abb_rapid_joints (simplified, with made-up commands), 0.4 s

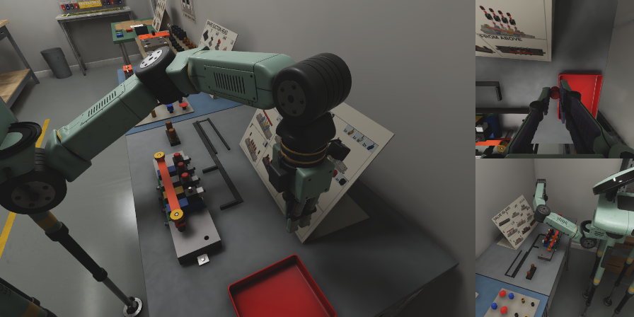R joints -10 114 85 81 67 98 -74, 685 -309 147, 1 -1 -100, 0 -100 1, 15. Torso joints 617. Base. Camera 500 -524 517, 27 72 -64, 91 -40 -6
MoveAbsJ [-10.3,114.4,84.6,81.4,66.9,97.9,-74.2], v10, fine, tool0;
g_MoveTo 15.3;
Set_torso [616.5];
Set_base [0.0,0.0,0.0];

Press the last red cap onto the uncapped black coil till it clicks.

MoveAbsJ [-25.9,113.9,73.9,105.9,62.3,97.6,-85.5], v300, fine, tool0;
g_MoveTo 8.7;
Set_base [-0.1,0.0,0.0];
